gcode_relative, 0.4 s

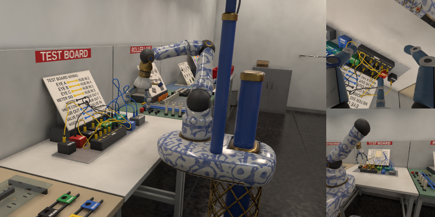R 380 -62 249, 18 -11 -98, 4 99 -11, 118, tips 0 -67 147, 58 34 146, -58 33 146. Base. Camera -198 1274 597, 31 -92 -25, -94 -33 5

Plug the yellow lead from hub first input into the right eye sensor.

M2
